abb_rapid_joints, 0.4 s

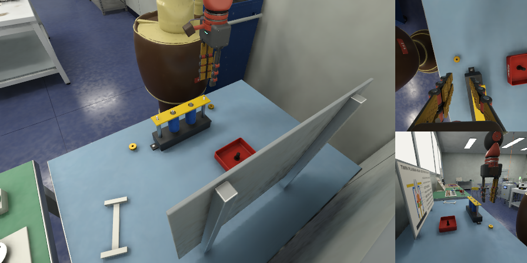R joints 21 -6 35 116 -1 34 -96, 399 -146 992, 0 -1 -100, 97 -25 1, 37. Torso joints 258. Camera 785 -570 1377, -46 45 -76, 67 74 4
MoveAbsJ [21.4,-6.2,35.5,115.8,-1.2,34.4,-95.8], vmax, fine, tool0;
g_MoveTo 36.9;
Set_torso [257.8];

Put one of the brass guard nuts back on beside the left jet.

MoveAbsJ [16.9,-1.0,42.0,115.7,-0.4,23.1,-87.5], vmax, fine, tool0;
